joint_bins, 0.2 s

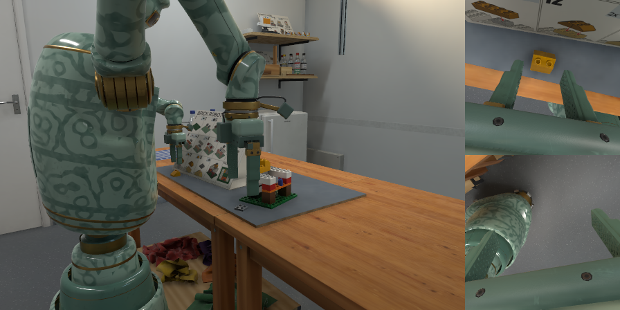R joints 14 138 -24 144 125 -50 46, 294 -373 206, 0 0 -100, 0 -100 0, 110. L joints 91 107 -107 131 -128 80 -158, 276 453 75, 0 -1 -100, 31 -95 1, 45. Torso joints 255. Base. Camera 91 -982 386, 28 94 -20, 96 -29 -1

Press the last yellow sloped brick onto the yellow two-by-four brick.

128 128 128 128 128 128 128 255 126 126 124 128 125 123 132 105 128 128 128 128
